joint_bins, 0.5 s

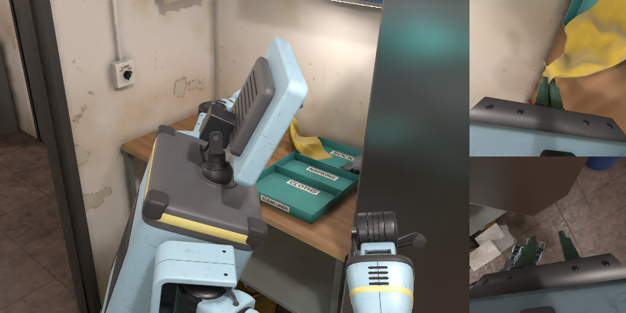R joints 102 46 -58 125 -94 103 48, 432 -178 201, 26 13 -96, 45 -89 0, 43. L joints 106 89 -89 52 -111 44 -57, 395 921 135, 39 63 -67, -35 -58 -74, 2. Torso joints 454. Base. Camera 63 -954 969, 6 88 -47, 100 -6 0

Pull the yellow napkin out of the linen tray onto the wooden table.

128 128 128 128 128 128 128 100 135 126 138 130 119 138 123 0 128 128 128 128
